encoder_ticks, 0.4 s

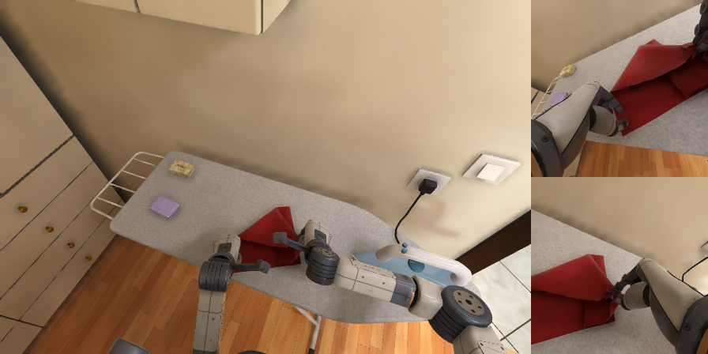R joints 67 -8 -89 88 25 -85 104, 421 194 939, 8 28 -96, 100 -7 6, 0, tips 16 38 125, 20 50 126, 7 45 63, -10 43 56, -22 42 51. L joints -20 16 35 133 27 -83 13, 324 350 896, 7 -9 -99, -91 -42 -2, 6, tips 15 -31 125, 15 -61 125, 6 -44 74, -10 -41 66, -21 -39 59. Torso joints 610. Camera 73 179 1664, 58 21 -79, 35 -94 1
2813,1958,1037,3045,2329,1079,3233,0,16,38,125,20,50,126,7,45,63,-10,43,56,-22,42,51,1823,2233,2443,3564,2353,1104,2193,6,15,-31,125,15,-61,125,6,-44,74,-10,-41,66,-21,-39,59,610

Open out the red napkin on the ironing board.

2814,1956,1038,3043,2330,1079,3232,0,17,55,119,19,34,119,7,45,63,-10,43,56,-21,41,52,1822,2231,2442,3560,2353,1110,2191,0,15,-40,124,17,-53,126,6,-44,73,-10,-41,66,-21,-40,59,610
